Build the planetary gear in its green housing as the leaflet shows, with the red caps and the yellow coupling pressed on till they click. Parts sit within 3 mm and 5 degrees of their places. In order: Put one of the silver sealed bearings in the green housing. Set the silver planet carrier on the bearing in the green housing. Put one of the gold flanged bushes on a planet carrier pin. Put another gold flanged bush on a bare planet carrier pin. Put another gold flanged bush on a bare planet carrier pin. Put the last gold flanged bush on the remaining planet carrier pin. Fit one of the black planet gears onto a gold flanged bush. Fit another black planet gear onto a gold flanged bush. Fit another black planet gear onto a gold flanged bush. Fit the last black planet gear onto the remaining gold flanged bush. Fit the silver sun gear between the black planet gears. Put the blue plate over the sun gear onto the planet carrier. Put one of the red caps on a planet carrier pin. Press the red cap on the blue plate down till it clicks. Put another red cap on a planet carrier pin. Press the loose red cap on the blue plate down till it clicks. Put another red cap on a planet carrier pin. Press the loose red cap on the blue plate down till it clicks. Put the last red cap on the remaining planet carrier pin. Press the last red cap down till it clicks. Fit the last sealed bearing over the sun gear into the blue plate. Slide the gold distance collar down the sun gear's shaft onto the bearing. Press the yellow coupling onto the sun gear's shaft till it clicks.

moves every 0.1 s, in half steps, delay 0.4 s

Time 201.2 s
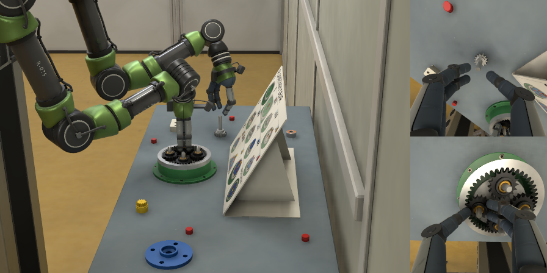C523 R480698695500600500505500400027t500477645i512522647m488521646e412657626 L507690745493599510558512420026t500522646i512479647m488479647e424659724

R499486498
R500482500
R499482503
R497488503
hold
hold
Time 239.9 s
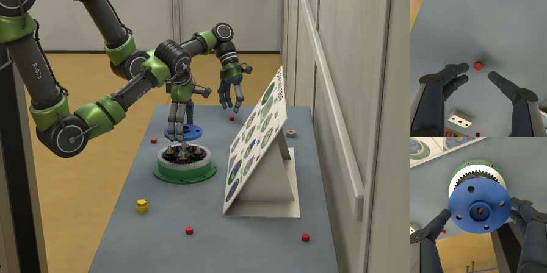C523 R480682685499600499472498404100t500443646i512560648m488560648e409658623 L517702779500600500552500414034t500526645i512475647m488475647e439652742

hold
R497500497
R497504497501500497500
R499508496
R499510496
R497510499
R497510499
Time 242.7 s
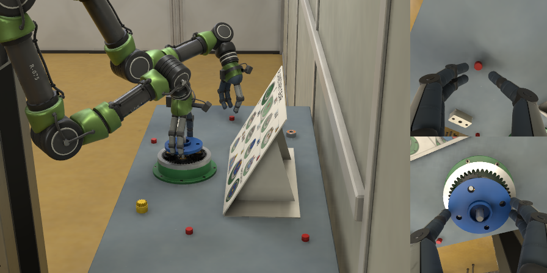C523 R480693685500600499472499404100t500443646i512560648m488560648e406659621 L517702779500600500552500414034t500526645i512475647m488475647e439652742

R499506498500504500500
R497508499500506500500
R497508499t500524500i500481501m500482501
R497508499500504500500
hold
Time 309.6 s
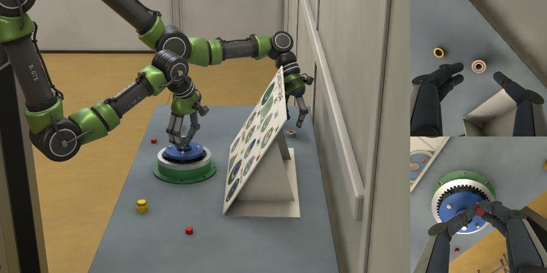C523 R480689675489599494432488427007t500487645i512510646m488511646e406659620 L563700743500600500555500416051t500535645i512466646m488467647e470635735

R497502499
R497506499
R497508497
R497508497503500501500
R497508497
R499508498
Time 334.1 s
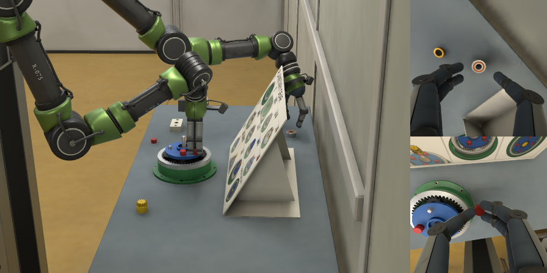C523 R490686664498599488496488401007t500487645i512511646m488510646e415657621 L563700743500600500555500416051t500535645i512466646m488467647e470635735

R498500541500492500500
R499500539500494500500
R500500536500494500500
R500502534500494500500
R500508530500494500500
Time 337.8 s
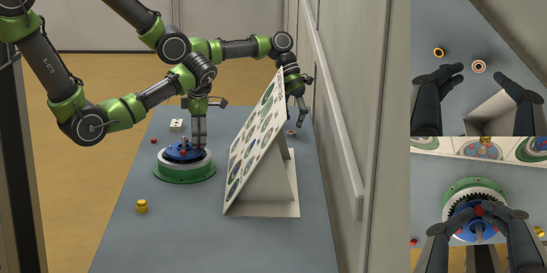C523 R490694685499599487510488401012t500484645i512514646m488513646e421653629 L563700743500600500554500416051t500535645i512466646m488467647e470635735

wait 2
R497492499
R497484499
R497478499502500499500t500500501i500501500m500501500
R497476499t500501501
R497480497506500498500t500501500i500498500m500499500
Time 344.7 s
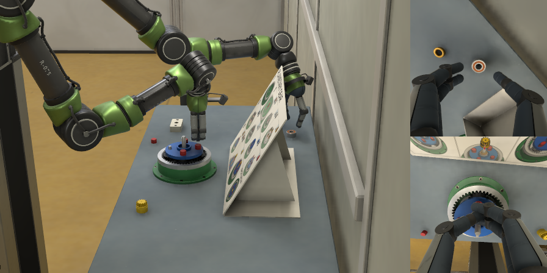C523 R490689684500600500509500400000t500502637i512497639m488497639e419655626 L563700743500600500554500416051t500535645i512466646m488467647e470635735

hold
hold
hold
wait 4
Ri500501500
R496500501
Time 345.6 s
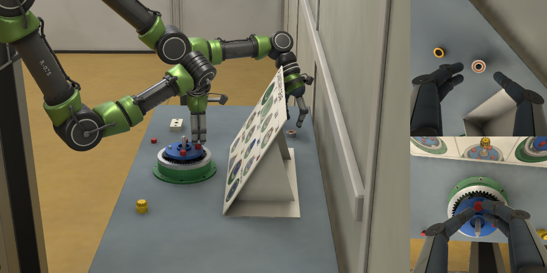C523 R490690684500600500509500400016t500482645i512516646m488516646e419655626 L563700743500600500554500416051t500535645i512466646m488467647e470635735

R497500503
R496500506
R497500503
hold
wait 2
R499504496
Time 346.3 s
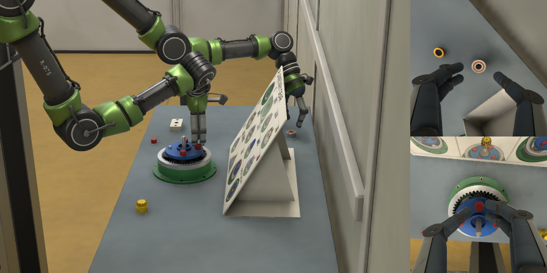C523 R490690685500600500509500400021t500480645i512519647m488518647e419655626 L563700743500600500554500416051t500535645i512466646m488467647e470635735

R499508496
R499514496
R499516496
R501516496
R501516496
hold
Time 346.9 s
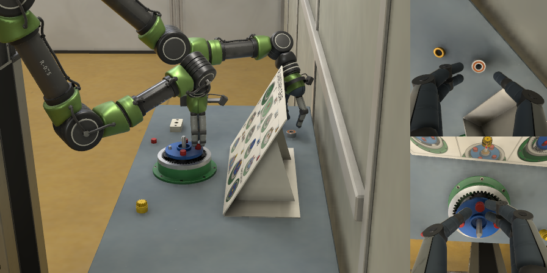C523 R490691685500600500509500400021t500480645i512519647m488518647e418655626 L563700743500600500554500416051t500535645i512466646m488467647e470635735

hold
hold
hold
Rt500503500i500496500m500496500
Rt500504500i500495500m500495500
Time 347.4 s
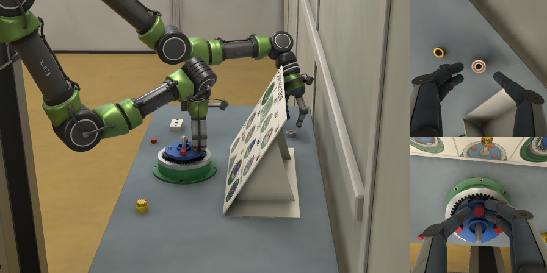C523 R491694685500600500509500400021t500480645i512519647m488518647e418655625 L563700743500600500554500416051t500535645i512466646m488467647e470635735

Rt500504500i500495500m500495500
Rt500504500i500495500m500495500
Rt500504500i500495500m500495500
Rt500499500i500495500m500495500
Ri500494500m500499500
Ri500494500m500500499
Rt500503499i500499499m500497499
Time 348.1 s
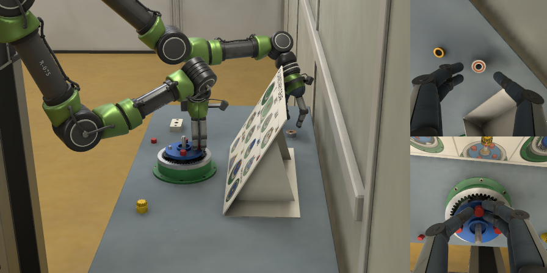C523 R491694685500600500509500400013t500484645i512514647m488514647e418655625 L563700743500600500554500416051t500535645i512466646m488467647e470635735

Rt500507498i500498498m500494498
Rt500505499i500499499m500496499
Ri500498499m500496499
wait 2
R497498497
R495496498
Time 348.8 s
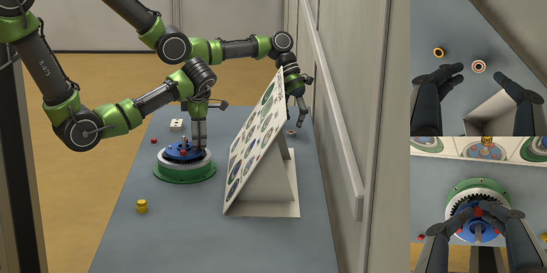C523 R491694685500600500509500400009t500484645i512509647m488511647e418655625 L563700743500600500555500416051t500535645i512466646m488467647e470635735

R495492498
hold
R497492499
R497494499t500505498i500497499m500495498
Rt500506498
Ri500496499
Rm500494498
Ri500496498
Rt500503499i500498499m500497499
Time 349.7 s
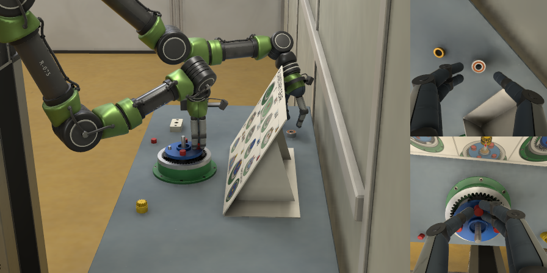C523 R490693685500600499509499400009t500484645i512509647m488511647e418655625 L563700743500600500554500416051t500535645i512466646m488467647e470635735

Rt500500499i500501500m500501500
Rt500498500i500502500m500502500
Rt500497500i500503500m500503500
Rt500496500i500504499m500504499
Rt500494500i500510499m500508499
Rt500497500i500509500
Rt500499500i500506500m500505500
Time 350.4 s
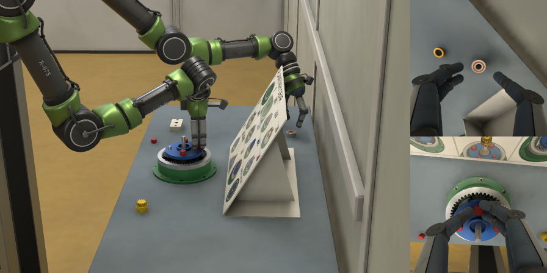C523 R490693685500600500509500400011t500483645i512510647m488512647e418655625 L563700743500600500554500416051t500535645i512466646m488467647e470635735

Rm500502500
hold
hold
hold
R497494499 L497492499
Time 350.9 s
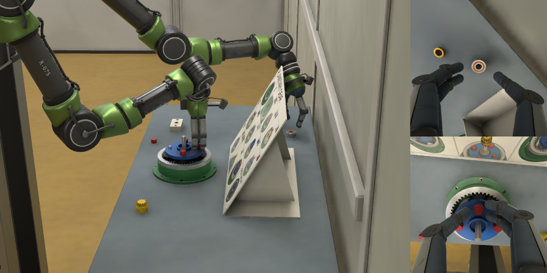C523 R490693685500600500509500400024t500478645i512520646m488520646e418655625 L563700743500600500555500416051t500535645i512466646m488467647e470635735

R497480499e504480501 L497480499e504478501
R497462499e504462501 L497462499e504460501
R497446499e504446501 L497446497e504444501
R497442499e503442501 L497440497e504438501
R497448497e503444501 L497446497e504442501
R497464499e503460501 L497462499e505456502
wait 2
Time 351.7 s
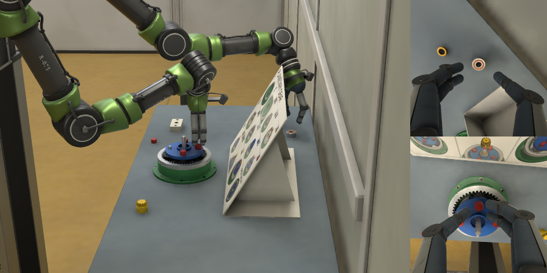C523 R490688685500600500509500400024t500479645i512520646m488520646e418651625 L563696743500600500554500416051t500535645i512466646m488467647e470631735

hold
hold
R494498506
R490502514
R488506530
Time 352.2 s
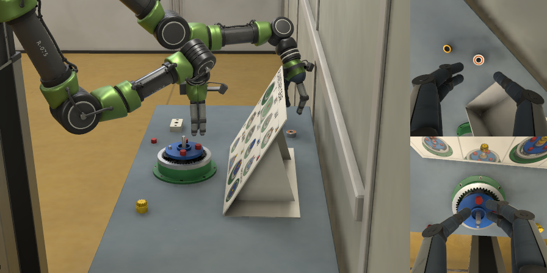C523 R490682685500600500509500400024t500479645i512520646m488520646e418644625 L563689743500600500555500416051t500535645i512466646m488467647e470624735

R483510542
R479512554
R474514563
R471516566500502500500
R466518565500504500500t500499500i500501500m500501500
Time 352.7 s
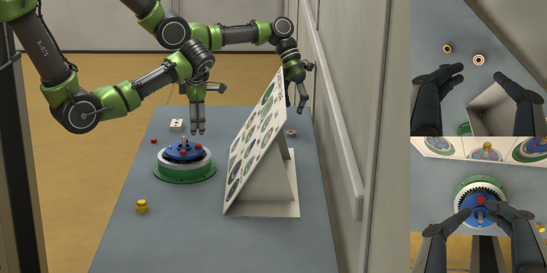C523 R489682687500600499509500400024t500479645i512520646m488520646e418644626 L563689743500600500554500416051t500535645i512466646m488467647e470624735

R463520562502508499500
R462522559502510499500t500498500i500502500m500502500
R457524558502512499500m500501500
R455528557500512500500t500498500i500502500m500502500
R452530556500512500500t500499500m500501500
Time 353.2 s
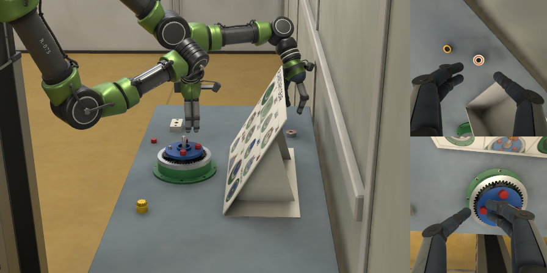C523 R485685699500600499509499400024t500478645i512520646m488521646e418643630 L563689743500600500555500416051t500535645i512466646m488467647e470624735

R452530556500512500500t500499500i500502500m500502500
R452528554500512500500t500499500
R450528555500512500500t500498500i500502500
R447526553500510500500t500499500m500501500
R446526551499508498500t500499500m500501500
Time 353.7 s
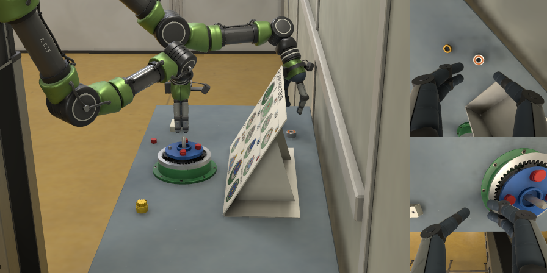C523 R477691711500600499501499400029t500476645i512522646m488523647e415643634 L563689743500600500554500416051t500535645i512466646m488467647e470624735

R446524550497504499500t500499500i500501500m500501500
R446524550497502499500i500501500m500501500
R449522546496502499500m500501500
R451520541t500499500i500501500m500501500
R458514537
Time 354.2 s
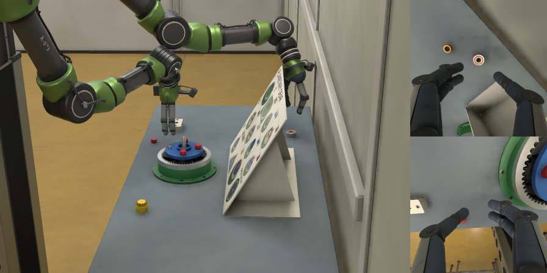C523 R468696722499600498494498400032t500475645i512524646m488524647e412642638 L563689743500600500555500416051t500535645i512466646m488467647e470624735

R464510530498500501500
R473506525
R478506516498500501500
hold
hold
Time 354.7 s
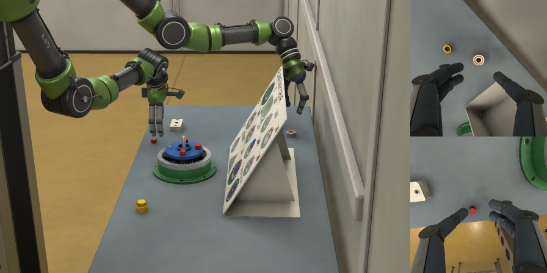C523 R458701732500600496492496400035t500473645i512526647m488525647e410641643 L563689743500600500555500416051t500535645i512466646m488467647e470624735

hold
hold
R498504501
R496510501t500501500m500499500
R496516501t500504499i500497499m500497499
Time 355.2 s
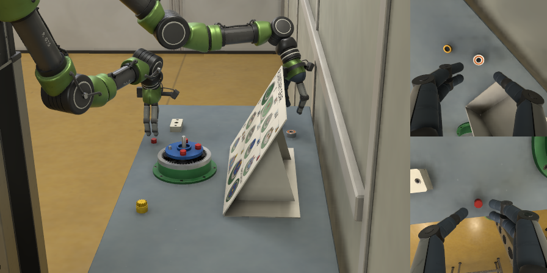C523 R455702735499600494492494400035t500473645i512526647m488526647e410640645 L563689743500600500554500416051t500535645i512466646m488467647e470624735

R496518499t500503500i500497500m500497500
R497520499t500503499m500497499
R497518499t500502500m500498500
R499518498t500502500i500499500
R499516498t500506499i500495499m500496499
R497514499t500501500i500498500m500499500
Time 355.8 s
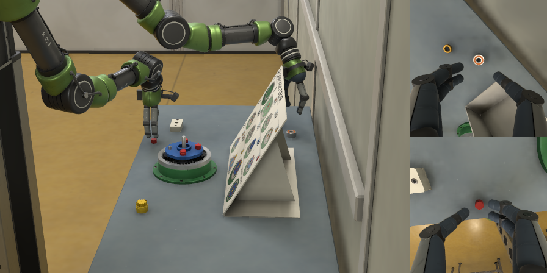C523 R454705735499600494492494400030t500476645i512524646m488523646e410640646 L563689743500600500554500416051t500535645i512466646m488467647e470624735

R498512501t500505499i500495499m500495499
R497512499t500497501i500501501m500501501
R497510499
hold
Ri500501500
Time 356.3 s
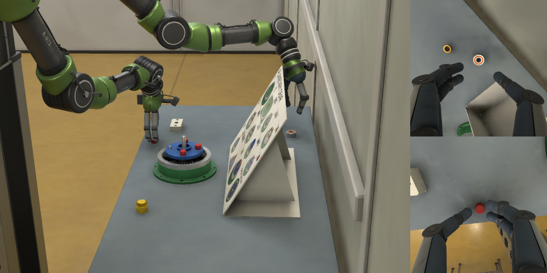C523 R454709735499600494492494400023t500480644i512520646m488520646e411639646 L563689743500600500554500416051t500535645i512466646m488467647e470624735

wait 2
Rt500504500i500495500m500495500
hold
Rt500504500i500495500m500495500
Rt500505500i500495500m500495500
Rt500505500i500495500m500495500
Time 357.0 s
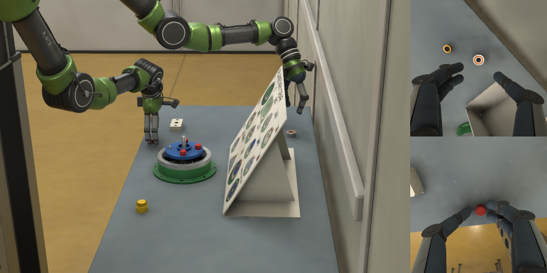C523 R454710735499600495492495400026t500478645i512521647m488521647e411639646 L563689743500600500554500416051t500535645i512466646m488467647e470624735

Rt500505500i500495500m500495500
Rt500505500i500494500m500495500
Rt500501500i500494500m500495500
Rt500503499i500498499m500498499
Rt500508496i500495497m500495497
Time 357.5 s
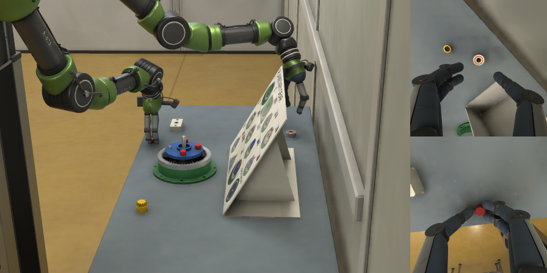C523 R454710735499600495492495400012t500484645i512514647m488513647e411639646 L563689743500600500555500416051t500535645i512466646m488467647e470624735

Rt500513495i500492496m500492496
Rt500513494i500491496m500491496
Ri500491496
hold
Rt500511496i500490496
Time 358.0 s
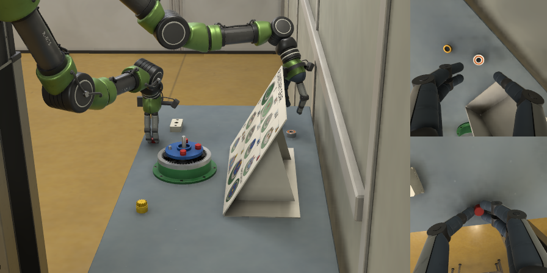C523 R454710735499600495492495400008t500486645i512511647m488511646e411639646 L563689743500600500554500416051t500535645i512466646m488467647e470624735

Rm500491496
hold
R497490499
R497480499
R499466496
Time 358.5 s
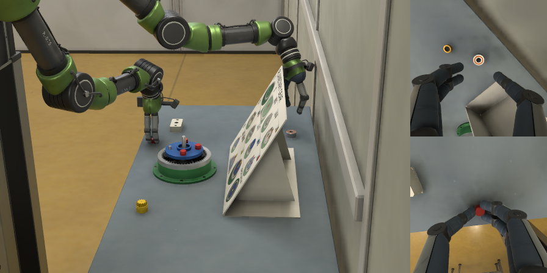C523 R454710735499600494492494400007t500487644i512511646m488511646e411639646 L563689743500600500554500416051t500535645i512466646m488467647e470624735

R499456492
R503452480
R508452469
R511458460498502501500
R513464453
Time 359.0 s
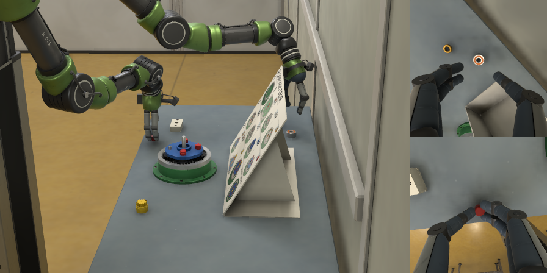C523 R454707735499600495492495400007t500487645i512511646m488510646e410640646 L563689743500600500554500416051t500535645i512466646m488467647e470624735

R515468448497504499500
R517470441
R520468431497504499500
R523466423496504501500
R525464423496504501500
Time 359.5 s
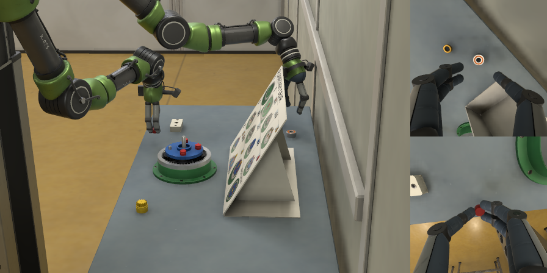C523 R456699729499600494491494401007t500487645i512511646m488510646e409642641 L563689743500600500554500416051t500535645i512466646m488467647e470624735

R524464425496504501500
R523466428497504499500
R523470428497504499500
R523476428496504499500
R522482426496506499500
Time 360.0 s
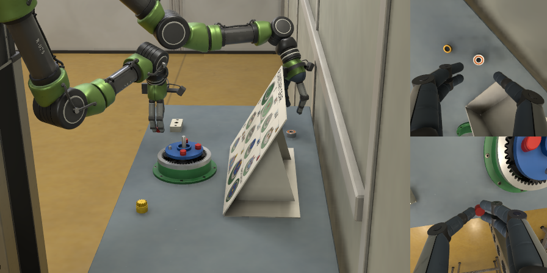C523 R461693715499600493489493401007t500487645i512511646m488510646e407645633 L563689743500600500554500416051t500535645i512466646m488467647e470624735

R521488429
R518492432497506499500
R515496441498506501500
R511496449
R510498456498504501500
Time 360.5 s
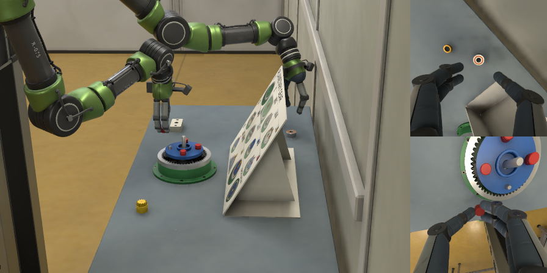C523 R466687701499600491486491401007t500487645i512511646m488510646e406647627 L563689743500600500554500416051t500535645i512466646m488467647e470624735

R509500461
R509506465497504499500
R508512469
R505516479
R502516489
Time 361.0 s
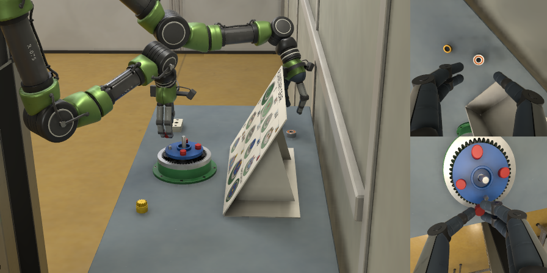C523 R469687689498599490482490402007t500487645i512511646m488510646e403648621 L563689743500600500554500416051t500535645i512466646m488467647e470624735

R500512494
hold
hold
hold
hold
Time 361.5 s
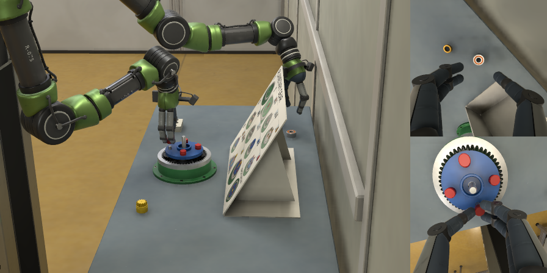C523 R470689686498599489481489402007t500487645i512511646m488510646e402648620 L563689743500600500554500416051t500535645i512466646m488467647e470624735

R498500501
R498502501
R496504501501500497500
R496506501
R496506499
R497506497
R497506497
R497506497
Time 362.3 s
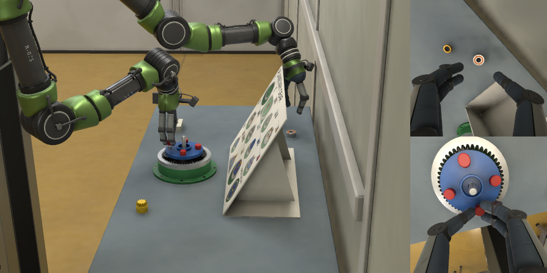C523 R470691686499599489481489402007t500487645i512511646m488510646e402648619 L563689743500600500554500416051t500535645i512466646m488467647e470624735

R497508499
R497508499
R497508499
R497506499
hold
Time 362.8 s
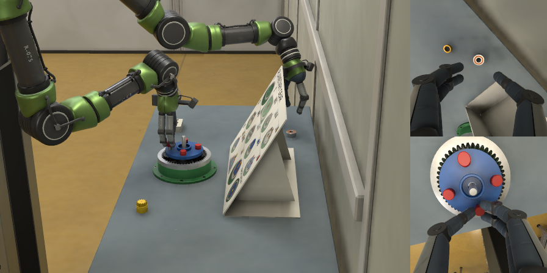C523 R470692686500599490481490402007t500487645i512511646m488510646e401648619 L563689743500600500554500416051t500535645i512466646m488467647e470624735

hold
hold
Rt500508497i500492497m500494498
Rt500503499i500497499m500498499
Rt500499500i500501500m500501500
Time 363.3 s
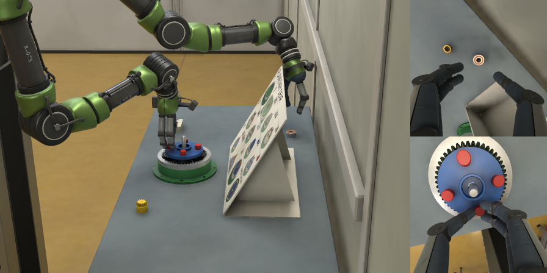C523 R470693686500599490481490402007t500487645i512511646m488510646e401648619 L563689743500600500555500416051t500535645i512466646m488467647e470624735

Rt500498500i500502500m500502500
Rt500497500i500503500m500503500
Rt500496500i500504500m500504500
Ri500504500
Rt500499500i500504500m500504500
Rt500499500
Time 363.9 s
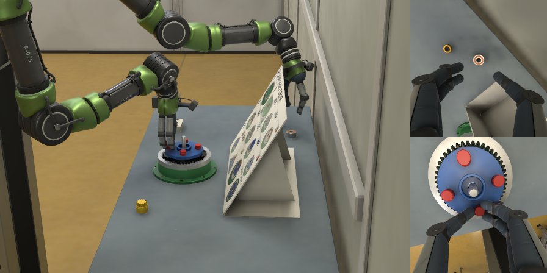C523 R470693686500599490481490402011t500484645i512513647m488513646e401648619 L563689743500600500554500416051t500535645i512466646m488467647e470624735

Ri500502500
hold
Rm500501500
hold
hold
R497492499
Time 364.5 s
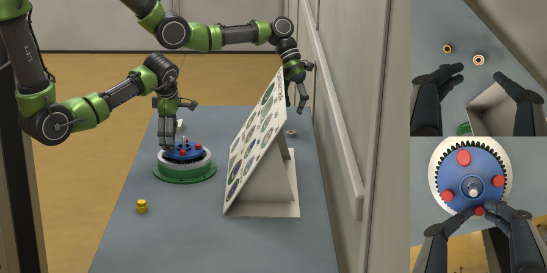C523 R470693686500599490481490402020t500481645i512518647m488518646e401648619 L563689743500600500554500416051t500535645i512466646m488467647e470624735

R497484499i500499500
R497476499
R497476497504500499500t500499500
R496482495506500500500t500504499i500496499m500497499
R495488493509500501500t500502500i500497500m500497500
R497494492511500500500t500505499i500496499m500496499
R497496492513500500500t500512495i500490496m500490497
R497496492513500500500t500501500i500499500m500499500
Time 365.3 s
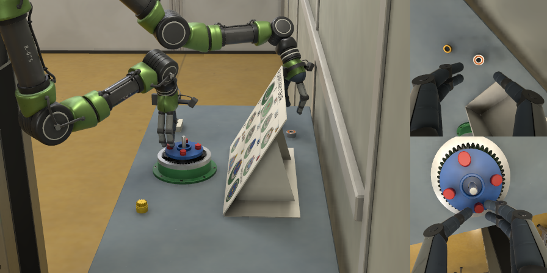C523 R470691686500599490481490402020t500481645i512518647m488518646e401648619 L563689743500600500555500416051t500535645i512466646m488467647e470624735

R498496494t500506498i500494498m500495499
R498498494506500500500t500495503i500504502m500503502
Rt500502500i500498500m500498500
Rt500496503i500504502m500503502
Rt500500502i500499501m500498501
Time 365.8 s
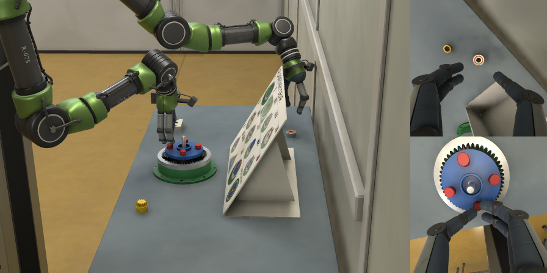C523 R470689685500600498481498402005t500489643i512510645m488512645e399649616 L563689743500600500554500416051t500535645i512466646m488467647e470624735

Rt500502501i500497501m500497501
Rt500504500m500495500
Rt500505500i500495500m500495500
Rt500505500i500495500m500495500
Rt500505500m500496500
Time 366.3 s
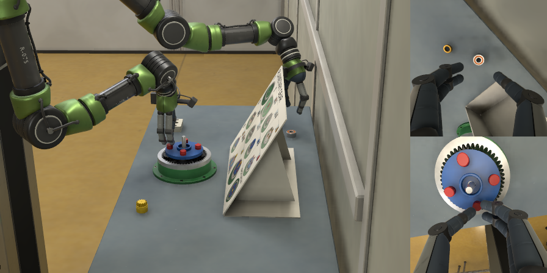C523 R470689685500600500481500402008t500487646i512511646m488512647e399649616 L563689743500600500555500416051t500535645i512466646m488467647e470624735

Rt500507497i500494498m500494498
Rt500517491i500486493m500486493
Rt500525483i500479488m500479488
Rt500526482i500478487m500478487
Rt500524484
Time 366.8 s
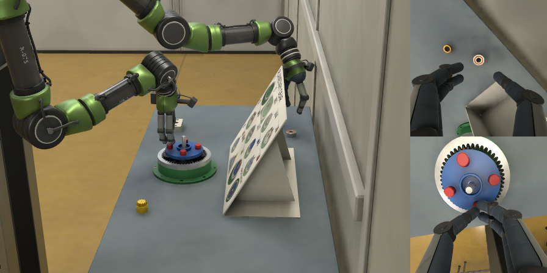C523 R470689684500600500481500402000t500494645i512505647m488505647e399649616 L563689743500600500554500416051t500535645i512466646m488467647e470624735

Rt500521486i500481489m500481489
hold
R497502499
R498506501
R496510501
R497510503t500520486
R498510501
R500510500
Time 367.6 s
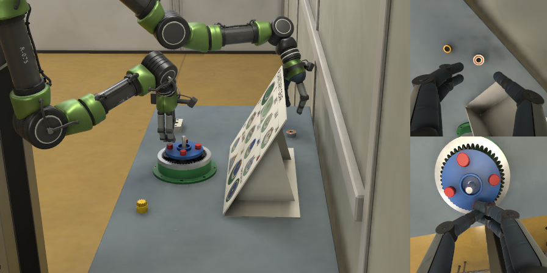C523 R470689685500600500481500402000t500501641i512500644m488500644e399649616 L563689743500600500554500416051t500535645i512466646m488467647e470624735

R500510500
R499512498
R499514496
R499516496
R499518496
